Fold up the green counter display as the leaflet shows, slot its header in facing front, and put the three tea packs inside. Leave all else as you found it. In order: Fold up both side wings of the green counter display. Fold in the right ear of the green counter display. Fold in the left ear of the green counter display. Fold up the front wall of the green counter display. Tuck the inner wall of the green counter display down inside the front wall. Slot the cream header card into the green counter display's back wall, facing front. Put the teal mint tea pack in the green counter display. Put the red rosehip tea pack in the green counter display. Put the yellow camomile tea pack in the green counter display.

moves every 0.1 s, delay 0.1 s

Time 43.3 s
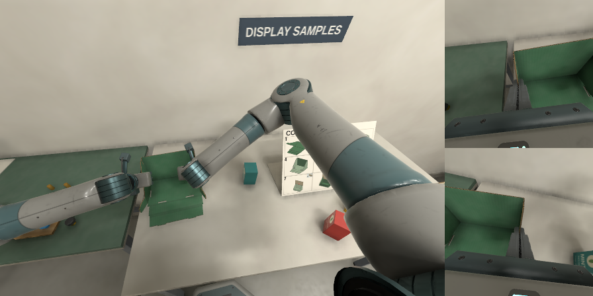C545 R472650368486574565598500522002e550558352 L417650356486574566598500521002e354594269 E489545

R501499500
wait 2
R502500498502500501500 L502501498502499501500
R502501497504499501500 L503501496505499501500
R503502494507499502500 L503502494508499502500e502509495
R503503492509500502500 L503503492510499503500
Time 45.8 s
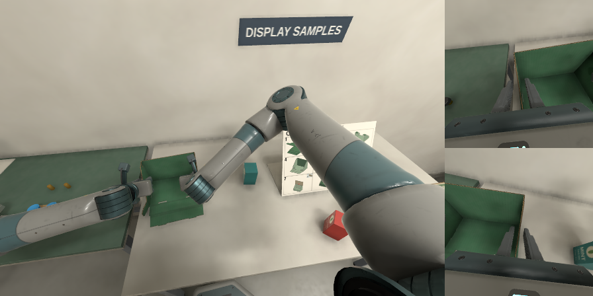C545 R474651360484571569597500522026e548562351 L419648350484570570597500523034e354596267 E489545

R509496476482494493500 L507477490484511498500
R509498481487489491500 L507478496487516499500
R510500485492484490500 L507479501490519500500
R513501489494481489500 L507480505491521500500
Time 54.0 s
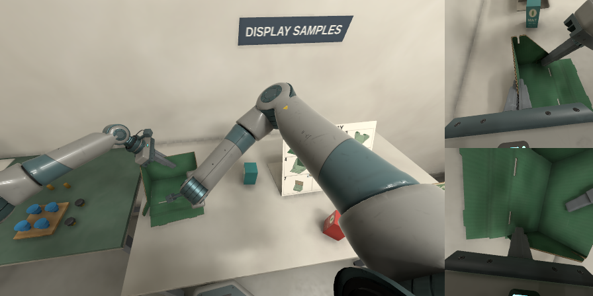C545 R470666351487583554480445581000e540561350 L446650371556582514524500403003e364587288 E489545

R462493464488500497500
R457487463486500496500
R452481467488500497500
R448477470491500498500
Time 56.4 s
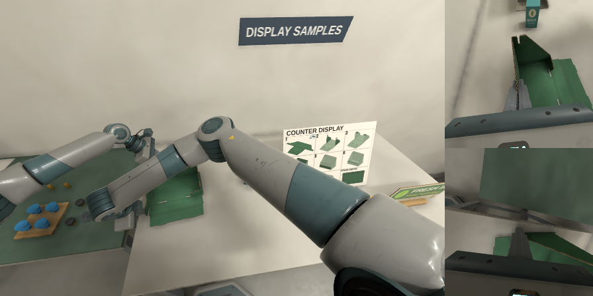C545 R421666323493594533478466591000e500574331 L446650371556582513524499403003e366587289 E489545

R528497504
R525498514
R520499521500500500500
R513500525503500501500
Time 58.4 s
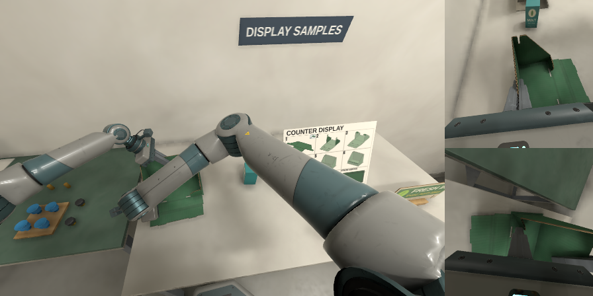C545 R435665339488585551480447583000e512576339 L446650371556582514524500403003e365587289 E489545

R558497495500500500500
R559500496507500501500e537500513
R557501493511500502500e529504508
R546502478512500502500e511513500
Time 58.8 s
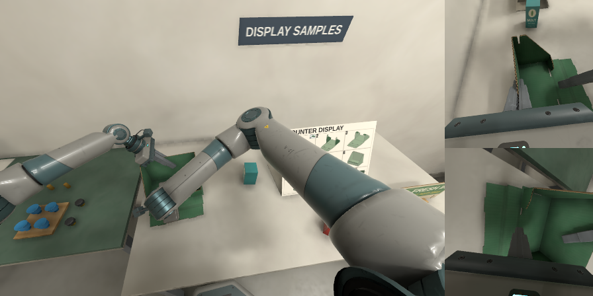C545 R453665337487585551480447582000e526575345 L446650371556582514524500403003e365587289 E489545

R534503463512501503500e493522492
R523504450511501503500
R517503447511501502500
R512503452510500502500
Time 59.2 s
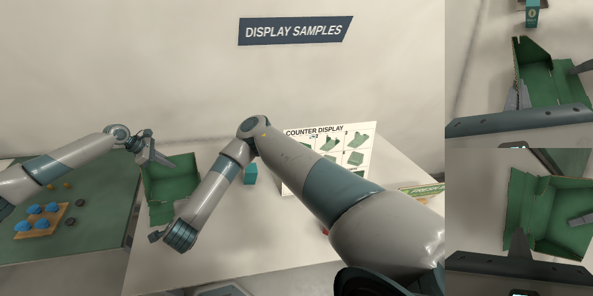C545 R465666325484577562482436575000e527581344 L446650371556582514524500403003e365588289 E489545

R509502463508500501500
R506501477
hold
hold
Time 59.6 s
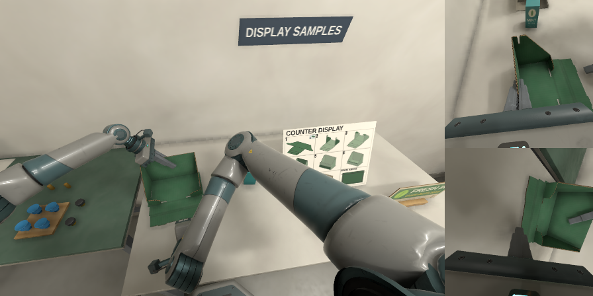C545 R467667314484571568483430569000e519591337 L446650371556582514524500403003e365588289 E489545

hold
hold
R502500499 L500497501498500500500
L500494503496500499500
R502501499 L500492505493500498500
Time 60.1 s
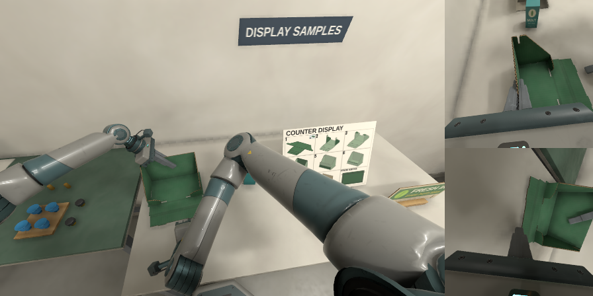C545 R468667314484571569483430569000e518592336 L446650371556582513524500403003e365588289 E489545

R501501500 L500491505492500498500
R500501503 L501493503
R499500507e502493504
R497500515e506488508 L501497499499500500500
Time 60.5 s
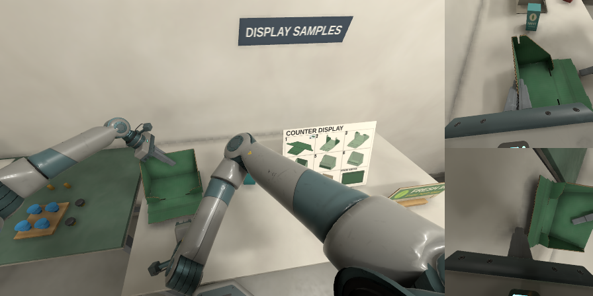C545 R468668314484571568483430569000e518592336 L446648373558581507524492403003e368587293 E489545

R495499523e509484510 L501499499
R495497528e512481512 L501501498502500501500
R494494528500500501514 L502504496505500502500
R495493524500500501512 L502506494507500502500
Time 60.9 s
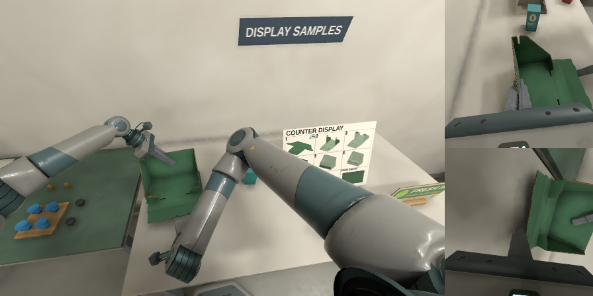C545 R466668320484571569483430569000e520588339 L446648373558581507524491403003e368586293 E489545

R495491522501500501526 L504507488505501501500
R496487521 L504506490
R496482521500500500515 L504503492500502500500
R495479524
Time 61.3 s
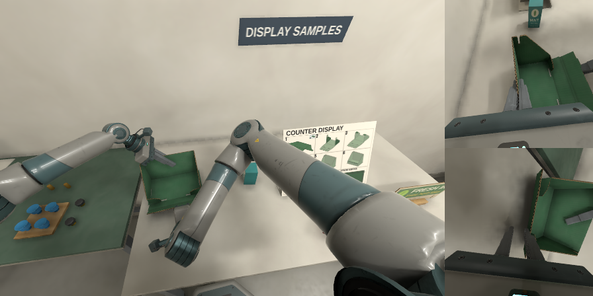C545 R464665327483571568483430569029e523583342 L445649373555582516525502403003e365587289 E489545

R495481527500500500500
R495489526
R495496524501500500509e508487506
R495499523e507489505
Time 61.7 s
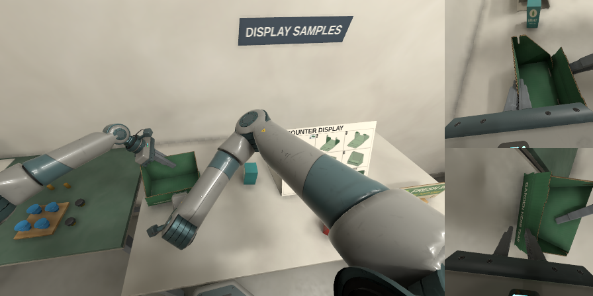C545 R462660335484571568483430569033e527577344 L446650372556582514524500403003e365588289 E489545

R495499523500500500500 L501500497
R495498524495500499500
R496499523490500498500
R497499520485500497500
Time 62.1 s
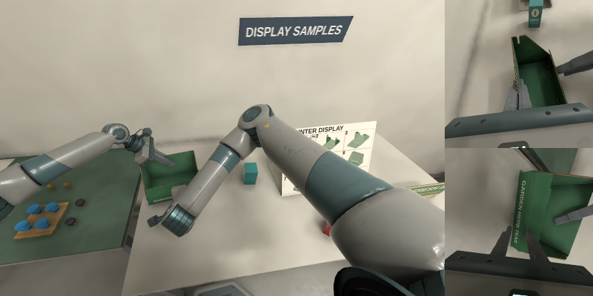C545 R461660341484573566482432571040e529573346 L445649373555582517526502403003e365587288 E489545

R498500517481501496500
R499503513479501495500
R499505510477501495500
R500507505477501494500e513491504
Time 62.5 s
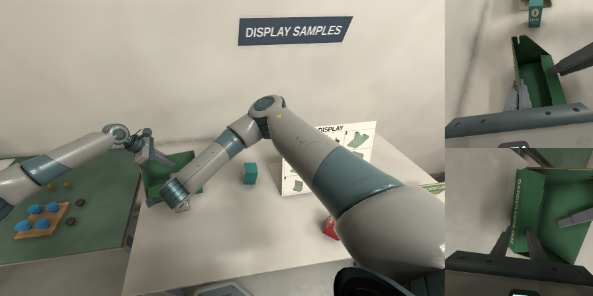C545 R460660346488586550479448583041e535568349 L445650373555582516525502403003e365588289 E489545

R501508502476501495496e508496502
R502509498476500494500
R502510497477500495493
R502511496480500496500
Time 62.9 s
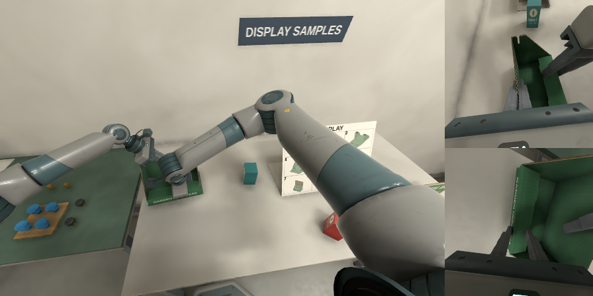C545 R459662347495597525477474594039e539565350 L446650372556582515524501403003e365588289 E489545

R502512496483501497500
R502511497489501498500
hold
hold
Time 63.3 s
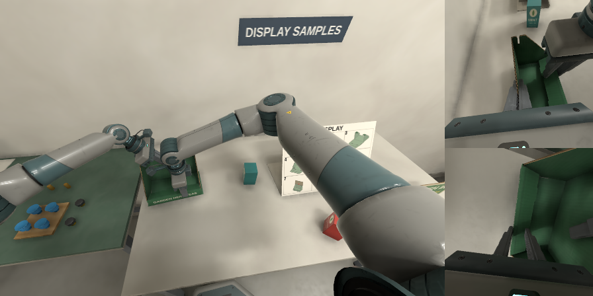C545 R459664346499600505476495597033e540567350 L445650372556582515524501403003e365588289 E489545

hold
hold
hold
hold
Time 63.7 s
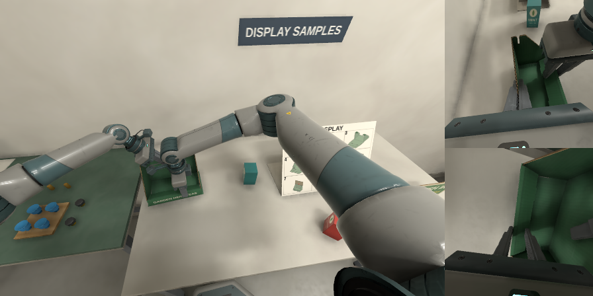C545 R459664346499600504476496597033e540568350 L445650372556582515525501403003e365588289 E489545

hold
hold
R501508499498499499500
R501512499496499499500
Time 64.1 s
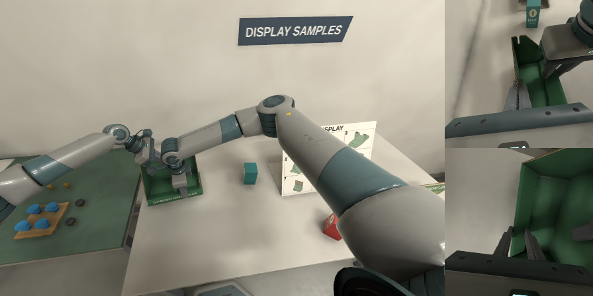C545 R460665346499600503476497597033e540568349 L446650372556582514524501403003e365588289 E489545

R501515499
R502516499
R502514499
hold
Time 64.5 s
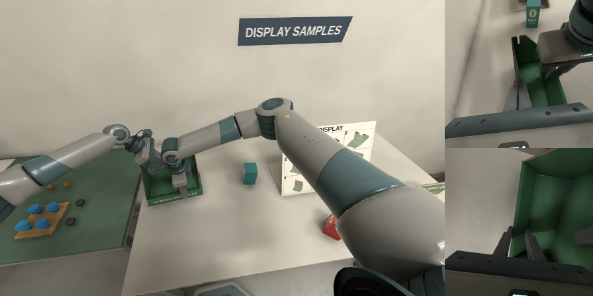C545 R459667346500600500476500597035e539570349 L446650372556582514524501403003e365588289 E489545

hold
hold
hold
hold
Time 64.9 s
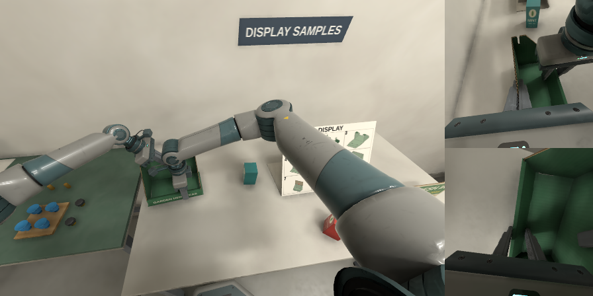C545 R460669346500600500476500597035e539571349 L446650372556582514524500403003e365588289 E489545

R502507499
R502510499 L501499498500501500516
hold
hold
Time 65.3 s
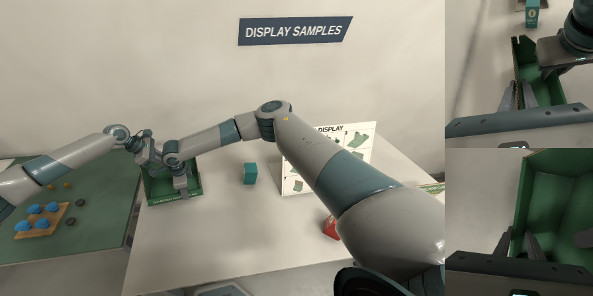C545 R460670346500600500476500597035e539572349 L446650371556581514524500403018e365588289 E489545

hold
R502504499500500500490 L500497500
R502502498500500500490 L490482497
R502500497500500500490 L478466494500499501500
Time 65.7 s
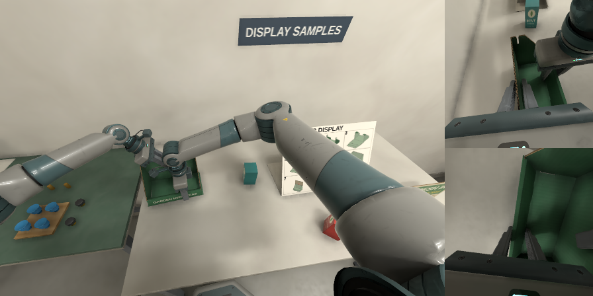C545 R460670346500600500476500597032e539572349 L446650371556581514523500403019e365588289 E489545

R502500496500500500490 L469453492
R502499496500500500490 L466449490e480473487
R502500497499500499490 L468450486499500502500e481471487
R502500497499500499490 L471457481498500504530e483471488
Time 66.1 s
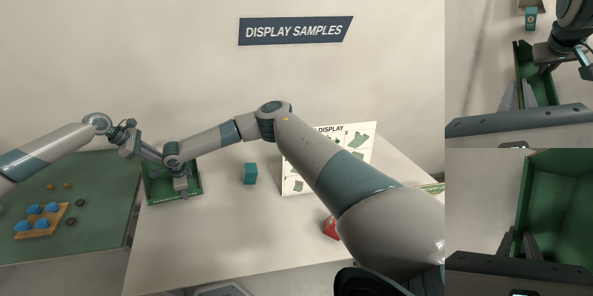C545 R460670345500600501476499597027e540572349 L435635369555582515524501403019e359581284 E489545

R502501497498500499490 L481473472497500510500
L491491463496500515500
L499504456495500519500
L502510454494500521500
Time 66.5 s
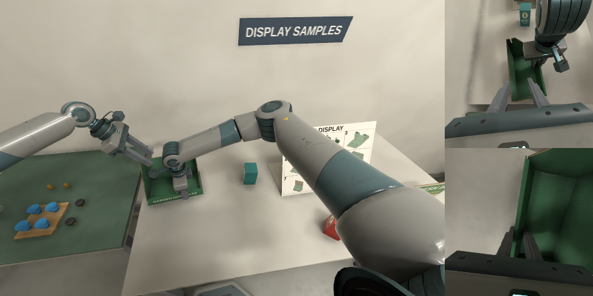C545 R460670345500600501475499597026e540572349 L429627359545588512525501403049e353572280 E489545

L503514456494500522500
L504518458494500522500
L505526465494501522500
L505535471494501521500
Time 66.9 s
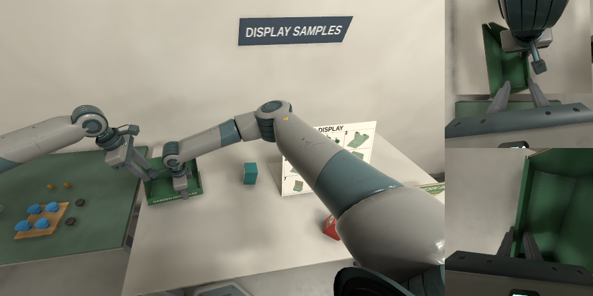C545 R460670345500600501475499597026e539572349 L430632345522597506525501403049e353569281 E489545

L505545480495500518500
L504550486496500514500e521519521
L503547491e515518513
L502538495499500504500e509516506
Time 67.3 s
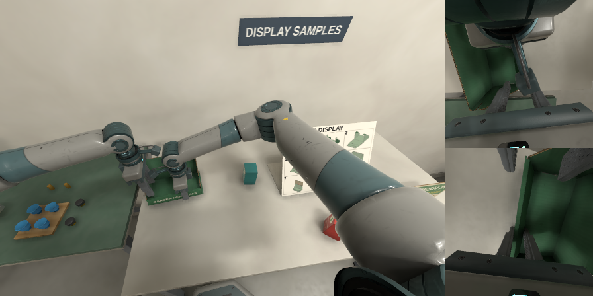C545 R460670345500600501475499597025e539572349 L431647338502600501524500403049e359572288 E489545

L501524498e505512502
hold
L501503500
hold
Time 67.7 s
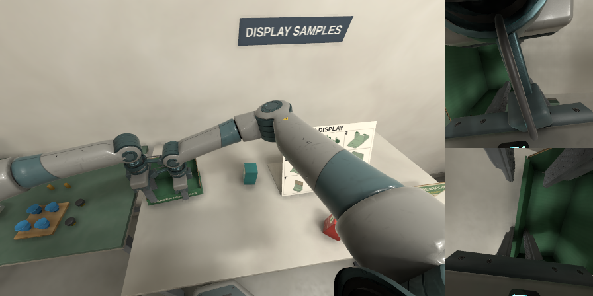C545 R460670345500600501475499597025e539572349 L431655338500600500524500403049e361576290 E489545

hold
hold
L501510499
L501522499
L501531499
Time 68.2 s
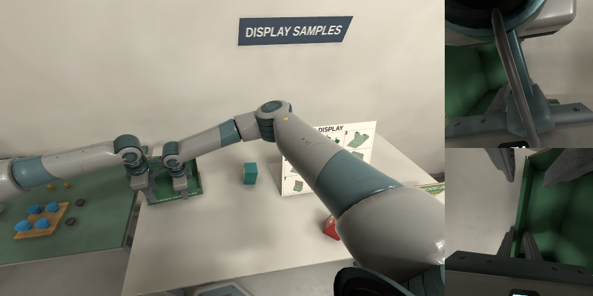C545 R460670345500600501475499597025e539572349 L431657338500600500524500403049e361577289 E489545

L501533500
L501529499
L501522499
L501513499
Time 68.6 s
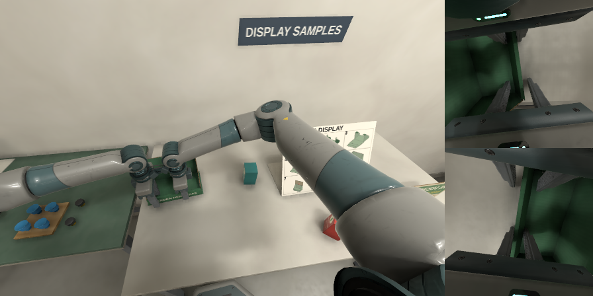C545 R460670345500600501475499597025e539572349 L431668338500600500524500403049e363583289 E489545

hold
hold
hold
L501500500500500500460
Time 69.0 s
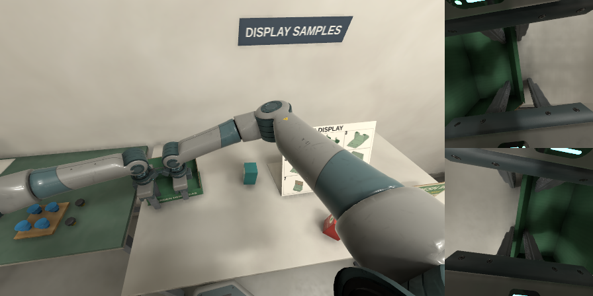C545 R460670345500600502475498597025e539572349 L431670338500600500524500403048e363585289 E489545

L501500500500500500460
L501501498499500500476
R501500499499501500490 L501501498
R501500499499500500491
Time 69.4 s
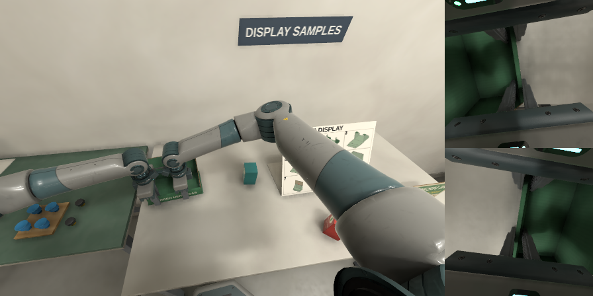C545 R460670345500600501475500597017e539572349 L431670338500600502524501403016e363585289 E489545

R501500499499500500491
R501500499499500500497
R501499499
hold
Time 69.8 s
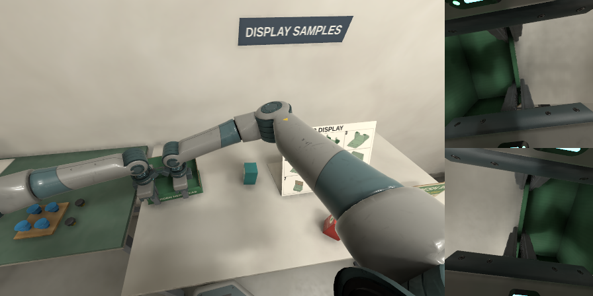C545 R460670345500600500476500597009e539572349 L431670338500600500524500403009e363585289 E489545

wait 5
L501500499500500500509
hold
hold
hold
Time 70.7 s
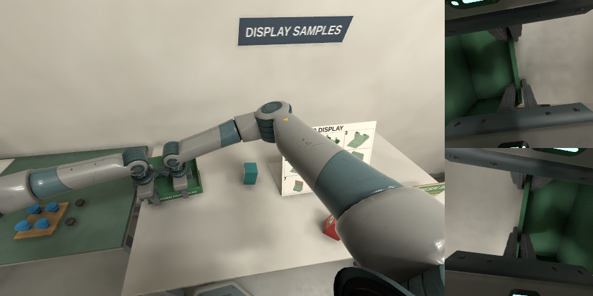C545 R460670345500600500476500597009e539572349 L431670337500600500524500403018e363585289 E489545

L501493499
L501482499
L501470500
L501461500
L501464500499500500500
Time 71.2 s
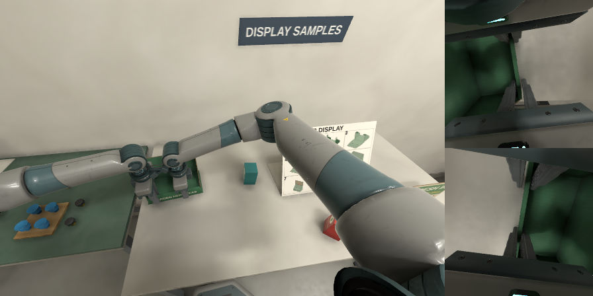C545 R460670345500600500476500597009e540572349 L431664337500600501524500403018e363583289 E489545

L500474502497500500500
L500487504495500499500
L500495506494500499500
L500499505495500499500
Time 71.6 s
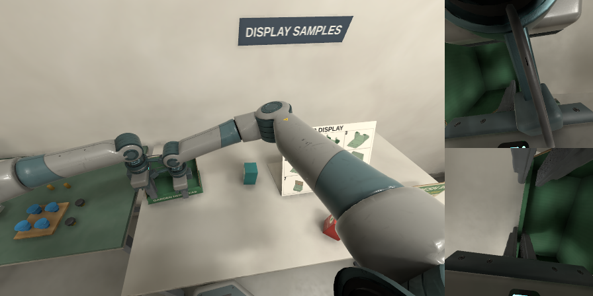C545 R460670345500600500476500597009e539572349 L431657339501600497524497403018e362578290 E489545

hold
hold
hold
L501499500500500500482
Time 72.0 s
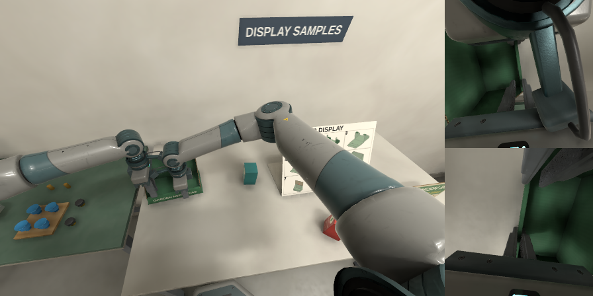C545 R460670345500600500476500597009e539572349 L430657340502600493524493403018e363578291 E489545

hold
hold
hold
L501503499
L501508499
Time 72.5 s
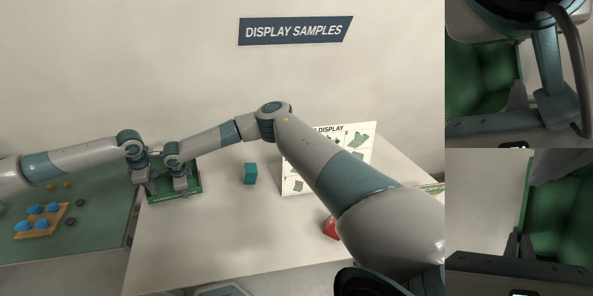C545 R460670345500600500476500597009e539572349 L430657340502600493524493403000e364578291 E489545

L501513499
L501514499e503506501
L501511499e503503502
R501499499500500500500
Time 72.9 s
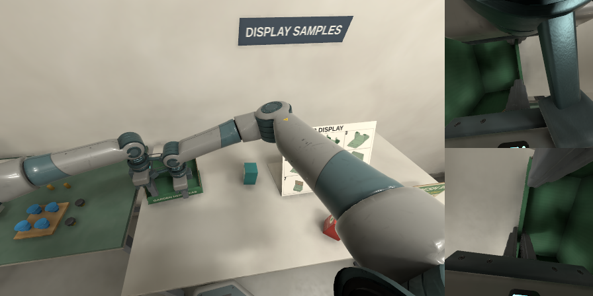C545 R460670345500600500476500597009e539573349 L430660340502600493524493403000e364579291 E489545

hold
hold
R501499499500500500503
hold
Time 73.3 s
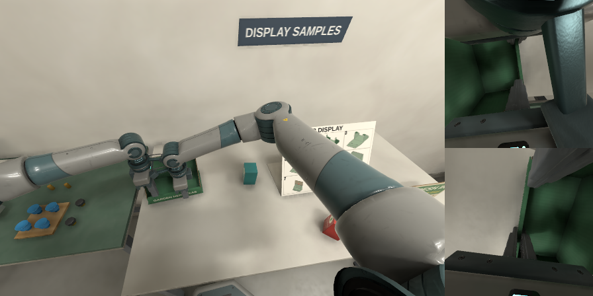C545 R460671345500600500476500597009e539573349 L430660340502600493524493403000e364579292 E489545

hold
hold
hold
hold
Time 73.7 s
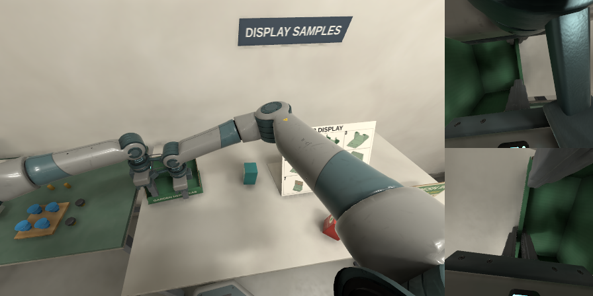C545 R460671345500600500476500597012e539573349 L430660340502600493524493403000e364579292 E489545

R501499500500500500518
hold
hold
hold
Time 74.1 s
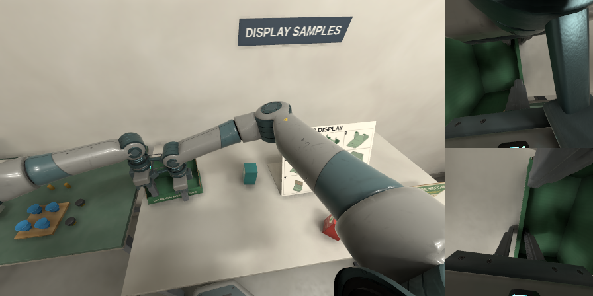C545 R460670345500600500476500597030e539573349 L430660340502600493524493403000e364579292 E489545

R501493500 L501505499
R501482500e499488502 L501501499
R501469500e503477504 L501495499
R501457499 L501489499
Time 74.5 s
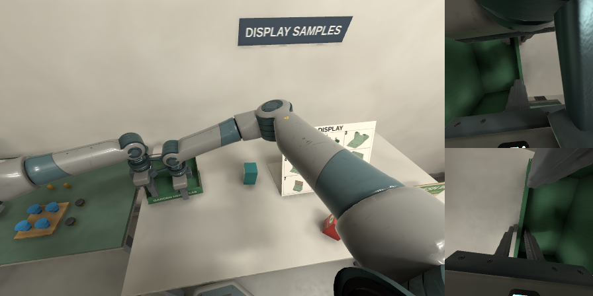C545 R460667345500600500476500597030e539571349 L430660340502600493524493403000e364579292 E489545

R501459499 L501485499
R501472498 L501483499
L501487498
L501492499
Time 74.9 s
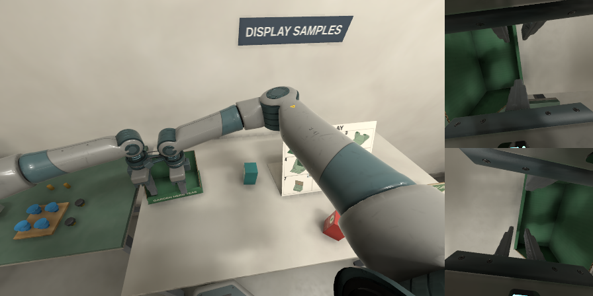C545 R460656345500600500476500597030e541562350 L430656340502600493524493403000e363577292 E489545

hold
hold
hold
hold
R503489497 L501490496
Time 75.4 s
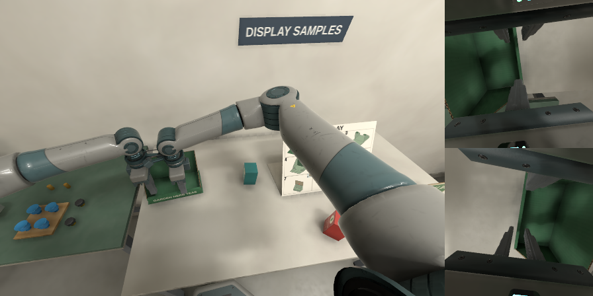C545 R460655345500600500476500597030e541562350 L430655340502600493524493403000e363576291 E489545

R507478496 L499481492
R521468496 L489473483502500498500
R537464496500500500504 L479471473503500496540
R550464496 L470473465503500495500
